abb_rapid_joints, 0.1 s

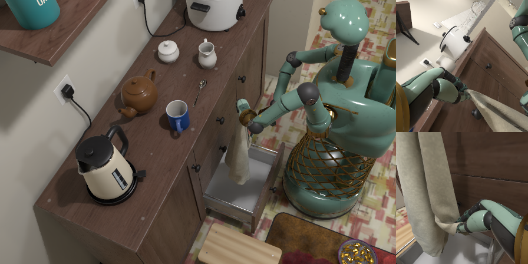R joints 64 6 59 82 -14 32 -21, 364 128 462, -12 69 -71, 98 17 1, 0, tips 12 34 106, 17 41 105, 2 39 106. L joints 170 9 -33 124 -104 61 46, 373 199 776, 32 -28 -91, -61 67 -42, 0, tips 12 -34 105, 19 -42 105, 4 -38 105. Torso joints 379. Camera 16 1059 2068, 30 -46 -84, -90 -42 -10
T_ROB_R: MoveAbsJ [64.3,6.0,58.8,82.0,-14.4,31.9,-20.9], vmax, fine, tool0;
T_ROB_R: g_MoveTo 0.0;
T_ROB_R: Set_thumb [11.6,33.8,105.9];
T_ROB_R: Set_index [17.3,40.9,105.1];
T_ROB_R: Set_middle [2.4,39.3,106.5];
T_ROB_L: MoveAbsJ [170.4,8.7,-33.2,123.8,-104.3,61.4,46.4], vmax, fine, tool0;
T_ROB_L: g_MoveTo 0.0;
T_ROB_L: Set_thumb [12.4,-34.2,104.8];
T_ROB_L: Set_index [18.7,-41.9,105.3];
T_ROB_L: Set_middle [4.3,-38.5,105.4];
Set_torso [378.9];

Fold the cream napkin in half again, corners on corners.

T_ROB_R: MoveAbsJ [62.3,4.4,59.3,78.1,-15.5,30.2,-20.3], vmax, fine, tool0;
T_ROB_R: Set_thumb [13.8,48.9,101.2];
T_ROB_R: Set_index [16.5,31.6,101.4];
T_ROB_R: Set_middle [3.6,34.0,103.6];
T_ROB_L: MoveAbsJ [170.3,5.2,-33.3,124.4,-102.9,63.8,45.5], vmax, fine, tool0;
T_ROB_L: g_MoveTo 0.4;
T_ROB_L: Set_thumb [13.3,-45.5,100.7];
T_ROB_L: Set_index [17.4,-35.6,102.7];
T_ROB_L: Set_middle [3.8,-34.9,103.3];
